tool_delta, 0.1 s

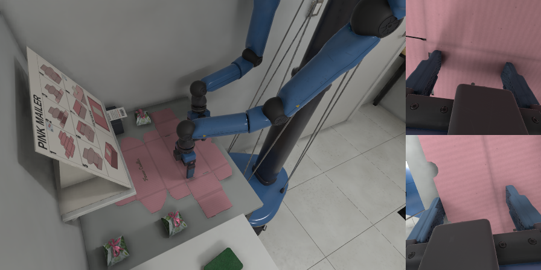R 49 853 760, 8 94 -33, -92 -7 -40, 94. L -10 861 585, -1 100 -1, -46 0 89, 93. Base. Camera 875, 6 75 66, 100 -8 0

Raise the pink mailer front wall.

R501508500499500500500 L494498519500499501501 B500500500
